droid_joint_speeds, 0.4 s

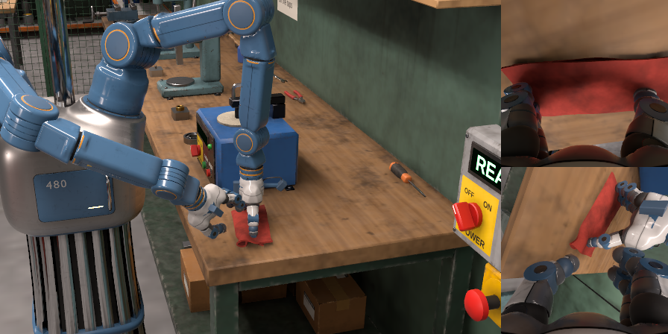R joints -8 104 46 68 -44 35 -69, 332 332 937, -35 61 -71, -36 61 70, 39, tips 0 -18 116, 15 44 118, -15 44 118. L joints 44 50 -17 121 -8 -6 123, 223 432 877, 0 0 -100, 98 -20 0, 115, tips 0 74 113, 15 -75 115, -15 -74 116. Torso joints 363. Camera 1710 8 1682, -88 25 -40, 27 96 0

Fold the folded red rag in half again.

[0.00, 0.00, 0.00, 0.00, 0.00, 0.00, 0.00, 0.66, 0.000, 0.000, 0.000, 0.000, 0.000, 0.000, 0.000, 0.000, 0.000, 0.01, 0.00, 0.00, 0.00, 0.00, 0.00, 0.00, 0.08, 0.000, -0.021, 0.012, 0.000, 0.009, 0.005, 0.000, 0.009, 0.005, 0.000]
